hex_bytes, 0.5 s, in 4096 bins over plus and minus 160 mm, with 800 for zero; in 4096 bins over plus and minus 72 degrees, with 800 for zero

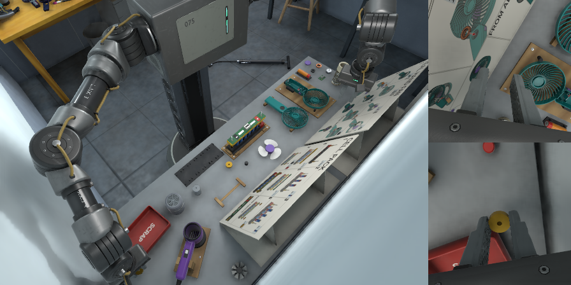R -283 867 91, 0 100 0, -74 -1 -67, 24. L 444 782 661, 0 100 0, -86 0 51, 28. Base. Camera 924, -5 85 52, 100 6 0

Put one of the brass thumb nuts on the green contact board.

6FD2EF6C97FC8093F3FFF800800800800800800BFA800800800
